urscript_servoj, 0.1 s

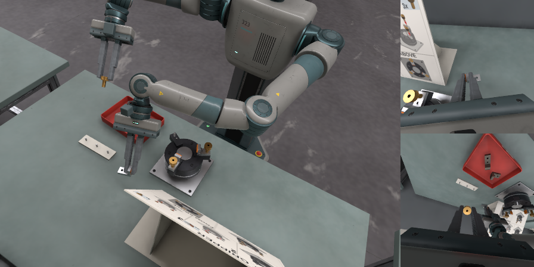R joints 84 75 -68 128 -106 63 -147, 609 -328 226, 68 29 -67, -41 91 -2, 24. L joints 82 -6 -79 68 39 -98 -93, 776 -90 94, 57 22 -79, 36 -93 0, 11. Torso joints 654. Base. Camera 1063 237 805, -58 -25 -77, -52 84 12
servoj([1.4654, 1.3052, -1.1788, 2.2384, -1.8584, 1.1021, -2.5723]) # right
rq_move(207) # right
servoj([1.4228, -0.1026, -1.3756, 1.1797, 0.6855, -1.7057, -1.6148]) # left
rq_move(234) # left
set_torso([0.654])
set_base([0.000, 0.000, 0.0000])

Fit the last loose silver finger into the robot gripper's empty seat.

servoj([1.4661, 1.3049, -1.1786, 2.2392, -1.8588, 1.1035, -2.5710]) # right
rq_move(255) # right
servoj([1.4897, -0.0211, -1.3040, 1.3606, 0.7912, -1.7835, -1.7044]) # left
rq_move(255) # left
set_base([0.000, 0.000, -0.0001])
